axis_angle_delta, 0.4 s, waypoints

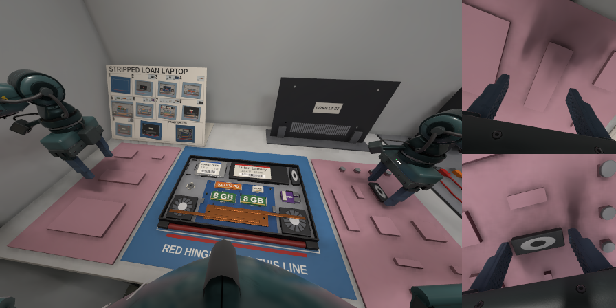R 365 -452 31, 0 0 -100, 98 -18 0, 75. L 444 364 91, 0 0 -100, 100 -4 0, 75. Base. Head -2 41. Camera 113 -3 402, 75 -3 -66, -4 -100 0

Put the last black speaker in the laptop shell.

right position: 0.0 0.0 -0.1; rotation: 0.19 -0.98 -0.06 0.1
left position: 0.0 0.0 0.0
base: 0.0 0.0 0.0
head: 0.2 0.0
